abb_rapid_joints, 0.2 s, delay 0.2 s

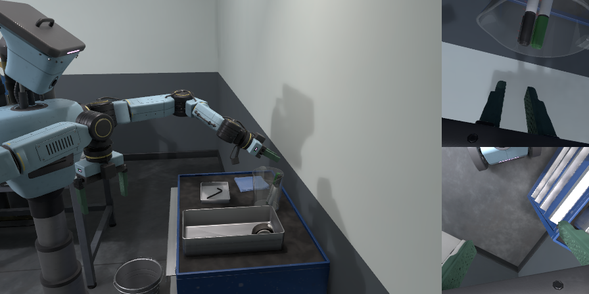R joints 96 13 -82 105 -82 97 -88, 356 11 238, 0 0 -100, 0 100 0, 110. L joints 99 76 -108 95 33 -66 85, 529 614 215, 56 63 -54, -75 66 0, 26. Torso joints 430. Camera 1094 -413 681, -59 73 -35, 78 62 0
T_ROB_R: MoveAbsJ [95.7,13.3,-82.1,104.6,-82.2,97.4,-87.8], vmax, fine, tool0;
T_ROB_R: g_MoveTo 110.0;
T_ROB_L: MoveAbsJ [99.1,76.1,-108.2,94.7,32.8,-65.5,85.4], vmax, fine, tool0;
T_ROB_L: g_MoveTo 26.2;
Set_torso [429.7];

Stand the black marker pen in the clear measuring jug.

T_ROB_R: MoveAbsJ [95.7,13.3,-82.1,104.7,-82.2,97.4,-87.7], vmax, fine, tool0;
T_ROB_L: MoveAbsJ [101.3,78.1,-106.1,98.3,34.3,-68.8,82.9], vmax, fine, tool0;
T_ROB_L: g_MoveTo 68.3;
